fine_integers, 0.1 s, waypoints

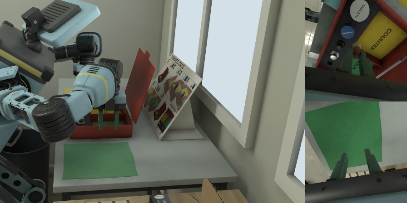R 407 -299 971, 0 0 -100, 100 0 0, 39. L 356 80 967, 5 -13 -99, 94 34 0, 15. Base. Camera 275 -1501 1533, 22 91 -36, 98 -20 7
40742,-29869,97123,22166,22245,-60,3942,35582,7950,96732,17428,24726,-1206,1539,0,0,0

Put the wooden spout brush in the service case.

40755,-29809,97131,22192,22218,0,3942,34617,3660,96631,18616,23890,-1289,1155,24,40,0
